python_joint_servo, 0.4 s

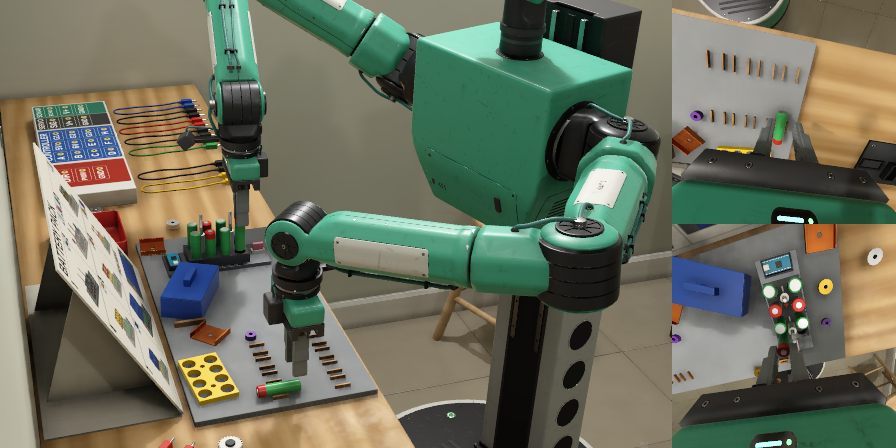R joints -49 139 45 122 109 -62 87, 480 -211 956, 0 0 -100, -37 -93 0, 17. L joints 95 35 -98 96 -87 84 43, 611 152 916, 0 0 -100, 31 95 0, 27. Torso joints 579. Camera 1294 1138 1767, -53 -71 -46, -81 59 3
right.servo_j([-0.860, 2.428, 0.783, 2.133, 1.900, -1.089, 1.510])
right.gripper.move(0.017)
left.servo_j([1.652, 0.611, -1.715, 1.676, -1.518, 1.464, 0.746])
left.gripper.move(0.027)
torso.move(0.579)

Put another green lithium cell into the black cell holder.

right.gripper.move(0.000)
left.servo_j([1.598, 0.603, -1.737, 1.666, -1.564, 1.417, 0.750])
